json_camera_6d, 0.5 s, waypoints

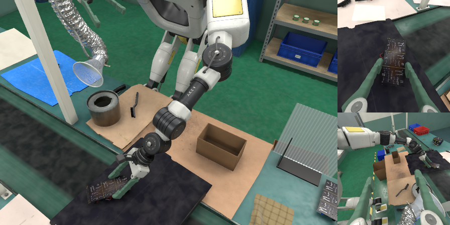R -235 -386 1044, 69 73 -1, -62 58 -53, 124. L -196 269 957, -63 67 38, -33 -68 66, 67. Camera 1658, 0 -69 -72
{"right": {"position": [-0.235, -0.386, 1.044], "rotation": [0.377, -0.369, -0.849, -0.621, 0.580, -0.528], "gripper": 0.124}, "left": {"position": [-0.196, 0.269, 0.957], "rotation": [-0.701, -0.291, -0.652, -0.329, -0.679, 0.656], "gripper": 0.067}}

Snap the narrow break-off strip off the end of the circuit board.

{"right": {"position": [-0.226, -0.380, 1.049], "rotation": [0.462, -0.287, -0.839, -0.644, 0.541, -0.540], "gripper": 0.085}, "left": {"position": [-0.190, 0.195, 0.926], "rotation": [-0.715, -0.259, -0.650, -0.310, -0.716, 0.626], "gripper": 0.057}}
